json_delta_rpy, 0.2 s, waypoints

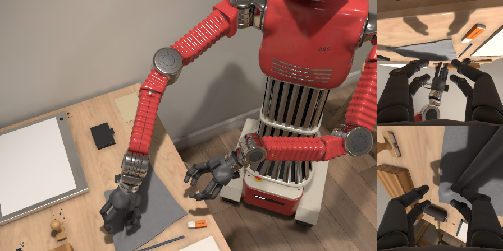R 809 -418 680, 48 -17 -86, -62 63 -47, 42, tips 18 -29 146, 18 29 147, -18 29 146, -18 -29 147. L 629 -227 722, 50 -65 -57, 80 60 1, 43, tips 18 29 147, 18 -29 147, -18 -29 147, -18 29 147. Camera 1215 30 1793, -59 -26 -76, -35 93 -4

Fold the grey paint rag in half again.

{"right": {"position": {"x": -4.5, "y": -2.2, "z": 24.7}, "rotation": {"roll": -3.2, "pitch": 1.7, "yaw": 4.2}, "grip": 0.34, "thumb": {"thumb_x": 0.0, "thumb_y": -0.3, "thumb_z": 0.3}, "index": {"index_x": 0.0, "index_y": 0.5, "index_z": 0.1}, "middle": {"middle_x": 0.0, "middle_y": 0.5, "middle_z": 0.1}, "ring": {"ring_x": 0.0, "ring_y": -0.2, "ring_z": -0.1}}, "left": {"position": {"x": -0.4, "y": 0.0, "z": 0.5}, "thumb": {"thumb_x": 0.0, "thumb_y": 0.4, "thumb_z": 0.3}, "index": {"index_x": 0.0, "index_y": -0.2, "index_z": 0.0}, "middle": {"middle_x": 0.0, "middle_y": -0.2, "middle_z": 0.0}, "ring": {"ring_x": 0.0, "ring_y": 0.4, "ring_z": 0.0}}}
